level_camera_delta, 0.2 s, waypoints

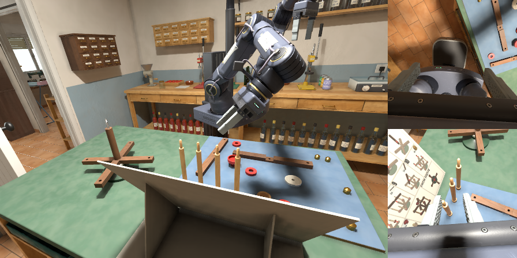R 67 211 470, -71 70 2, 2 0 100, 36. L 455 -10 839, 0 100 0, -79 0 -61, 110. Base. Camera 459, -3 42 91, 100 7 0

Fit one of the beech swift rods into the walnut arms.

R543516482500498500500 L500500500500500500500 B500500500
